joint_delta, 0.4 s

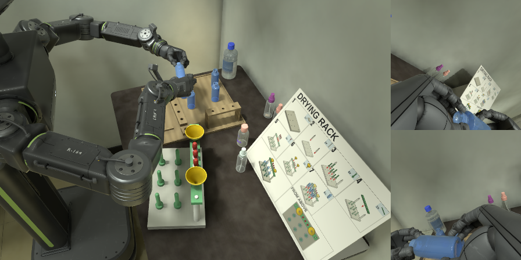R joints 86 38 -95 116 25 -37 140, 532 49 215, 9 88 -47, 99 -11 -1, 28, tips 13 18 104, 20 58 105, 5 59 105, -8 34 51, -17 33 46. L joints 44 59 -52 104 136 -22 31, 541 127 216, -7 -100 1, -98 7 20, 12, tips 12 -24 105, 20 -49 105, 5 -50 105, -8 -35 48, -18 -35 43. Torso joints 637. Base. Camera 383 -762 875, 15 65 -75, 97 -24 -1

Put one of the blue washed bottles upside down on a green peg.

R500500500500500500500485t500507499i499496499m500498500r500500499l500500500 L500500500500500500500507t500503500i500496500m500496500r500500500l500500500 B500500500
